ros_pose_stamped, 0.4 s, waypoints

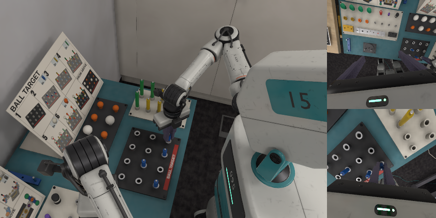R 269 -334 907, 0 0 -100, -88 -48 0, 14. L 470 59 1216, 0 0 -100, 0 -100 0, 128. Camera 374 313 1949, -7 -60 -80, -100 4 6
right_pose: {position: {x: 0.2692, y: -0.3336, z: 0.9066}, orientation: {x: -0.861, y: 0.509, z: -0.001, w: 0.000}}
right_gripper: {position: 0.0145}
left_pose: {position: {x: 0.4696, y: 0.0593, z: 1.2160}, orientation: {x: 1.000, y: 0.001, z: 0.000, w: 0.000}}
left_gripper: {position: 0.1280}

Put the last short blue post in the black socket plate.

right_pose: {position: {x: 0.2692, y: -0.3337, z: 0.8980}, orientation: {x: -0.861, y: 0.509, z: -0.001, w: 0.000}}
right_gripper: {position: 0.0005}
left_pose: {position: {x: 0.4697, y: 0.0592, z: 1.2160}, orientation: {x: 1.000, y: 0.001, z: 0.000, w: 0.000}}
